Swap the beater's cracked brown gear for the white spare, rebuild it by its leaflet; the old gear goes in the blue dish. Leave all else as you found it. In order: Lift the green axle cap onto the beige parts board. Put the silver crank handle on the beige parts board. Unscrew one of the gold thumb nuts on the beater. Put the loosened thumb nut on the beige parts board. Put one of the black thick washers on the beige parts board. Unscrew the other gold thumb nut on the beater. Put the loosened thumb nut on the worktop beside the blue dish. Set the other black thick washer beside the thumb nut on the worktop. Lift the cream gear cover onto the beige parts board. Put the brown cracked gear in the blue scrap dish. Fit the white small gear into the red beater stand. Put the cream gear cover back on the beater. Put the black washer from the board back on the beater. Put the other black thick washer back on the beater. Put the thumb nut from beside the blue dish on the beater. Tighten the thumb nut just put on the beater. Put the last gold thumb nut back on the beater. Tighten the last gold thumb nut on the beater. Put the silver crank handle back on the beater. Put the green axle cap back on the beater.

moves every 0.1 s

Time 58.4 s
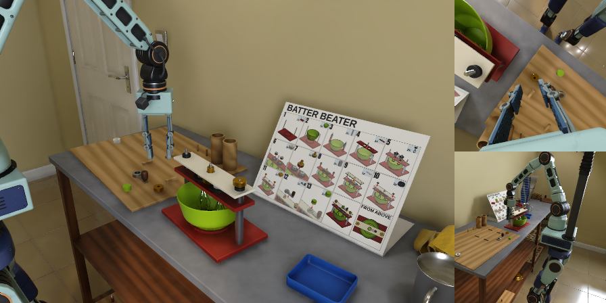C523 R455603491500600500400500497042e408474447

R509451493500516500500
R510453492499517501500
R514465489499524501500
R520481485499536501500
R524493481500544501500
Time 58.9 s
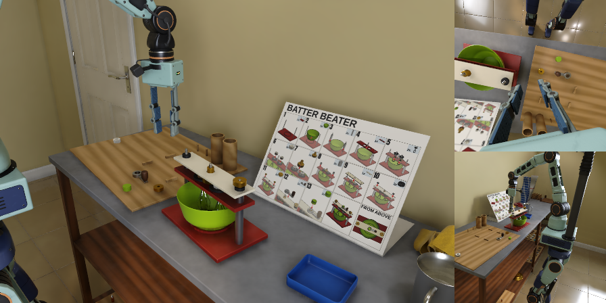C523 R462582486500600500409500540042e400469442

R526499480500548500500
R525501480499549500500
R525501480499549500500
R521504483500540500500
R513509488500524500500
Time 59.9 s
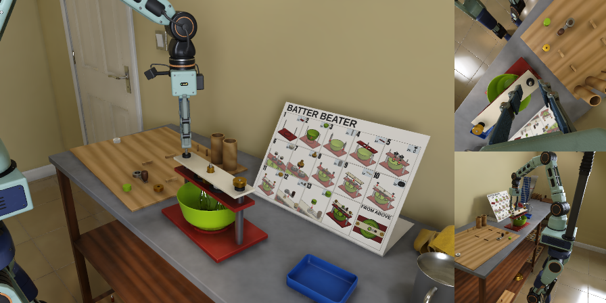C523 R477585474500600501482499598042e406473444

R501520500
R501522501499500500500
R500517501
R500510500
R500503499
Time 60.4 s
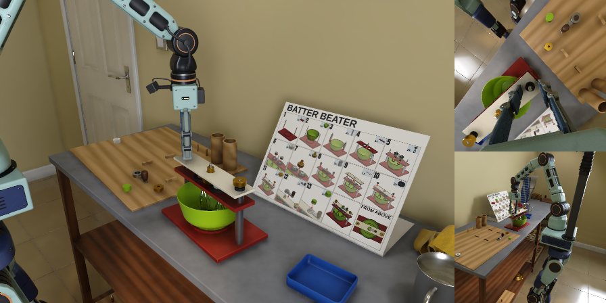C523 R477593474500600500481500598042e410475446

hold
R500500500500500500460
R500500500500500500460
R500500500500500500460
R500500500500500500465
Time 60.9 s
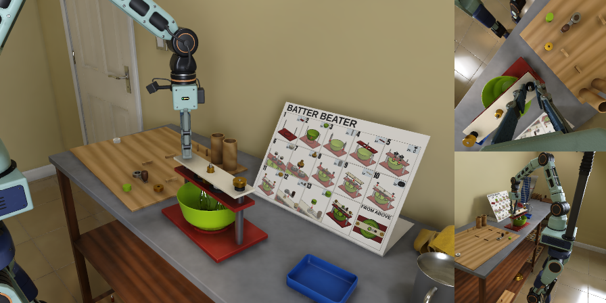C523 R477594474500600500481500598022e410475446

hold
hold
hold
hold
R500491500
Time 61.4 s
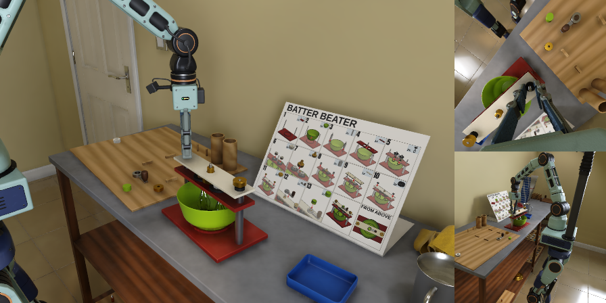C523 R477594474500600500481500598022e410475446

R500483500
R500479500
R500481500
R500489500
hold
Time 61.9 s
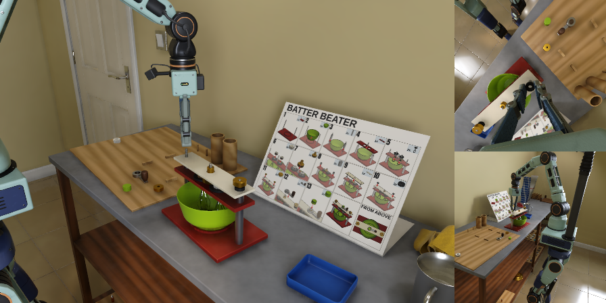C523 R477585474500600500482500598022e406473445

hold
hold
R492493502500507500500
R483487504500517500500
R471489507500531500500
R462498509500542500500
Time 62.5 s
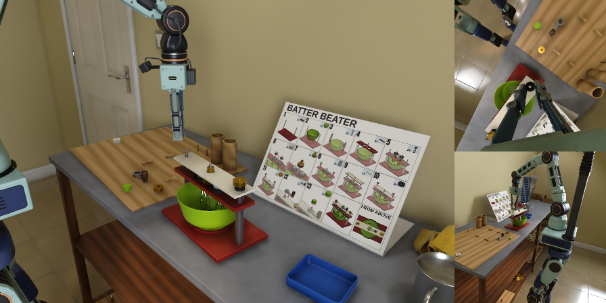C523 R470581476500600500508500600022e400470444

R462510509500543500500
R466521508500539501500
R472534507500533501500
R476544506500528501500e508505510
R478548505500525500500e513507513
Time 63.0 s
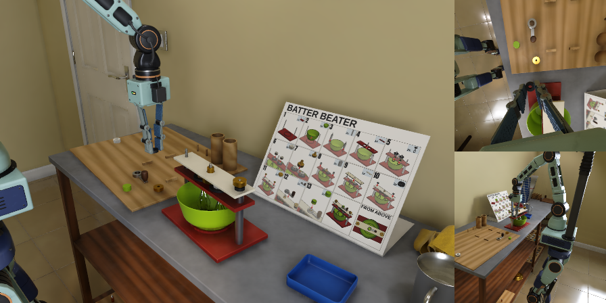C523 R453595480500600500569500573022e394469447

R478548505500525500500
R477547506500525500500
R478546505500524500500
R481544504500522500500
R484540503500518500500
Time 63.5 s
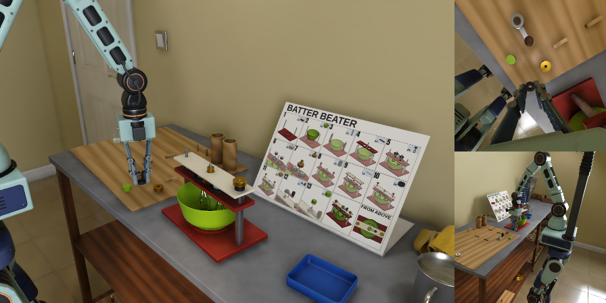C523 R441621483500600500594500535022e402476460

R490530502500511500500
R496520501
R500514500
R501511500
R500505500
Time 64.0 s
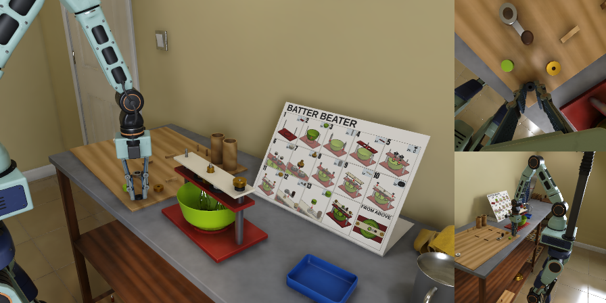C523 R439632483499600499597501526022e408482466

R500503500
hold
hold
R500503500500500499520
hold
hold
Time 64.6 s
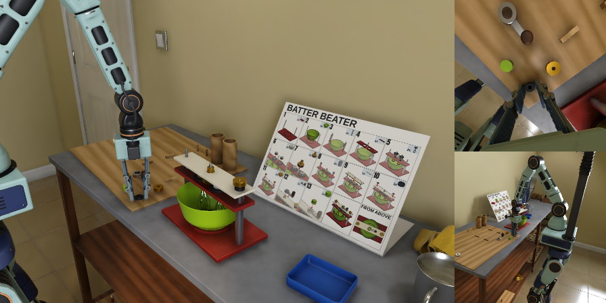C523 R439632483501600500597500526036e408482466

hold
hold
hold
R500494500
R501482499500501501500
R504468497500504500505
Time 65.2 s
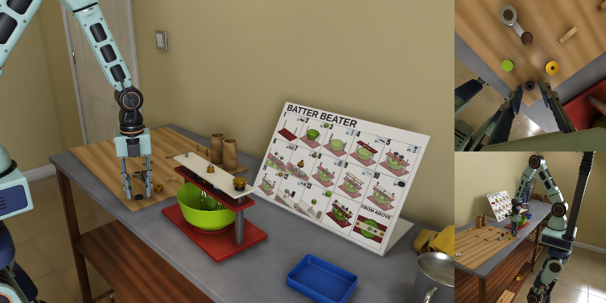C523 R439629483500600500597500525042e406480465

R510457493500507500500
R513451490500510500500
R515448489500512500500
R515449489500512500500
R515448489499511501500
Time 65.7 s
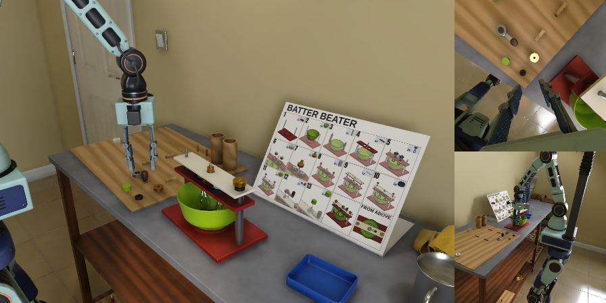C523 R446603478501600501600499507046e392469451

R518450487499512501500
R522455484499513500500
R529465479500519500500
R538478473500528500500
R542492469499533501500
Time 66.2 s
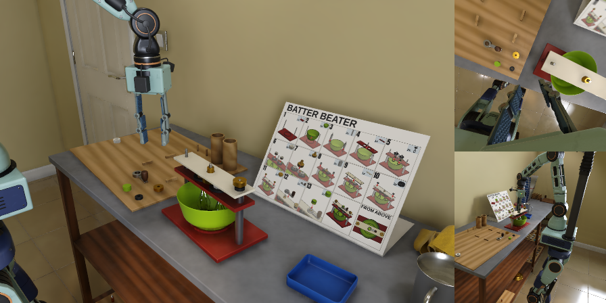C523 R460582468501600501596500474046e388466444

R544498467499534501500
R544500467500534500500e530512507
R544500467500535499500e531513505
R545501467499535499500
R544501468499534500500
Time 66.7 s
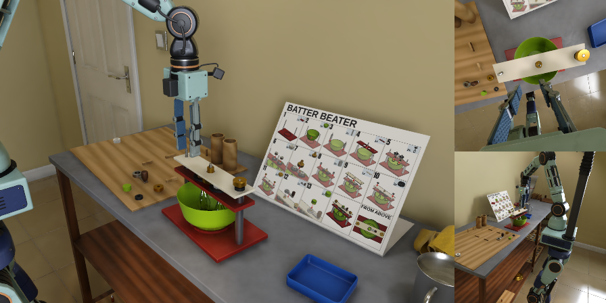C523 R481581452500600500565501424046e405473449

R543501468500534499500
R543500467500534499500
R542500467500534499500
R542501469499533499500
R533504475499526499500
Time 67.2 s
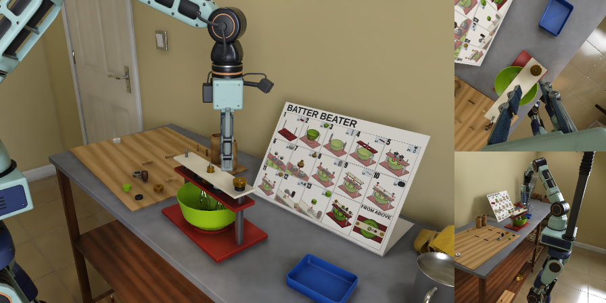C523 R507581433499600500500500400046e425487450

R520510486500514499500
R509510494500505499500
R503505498500501499500
hold
R499500500
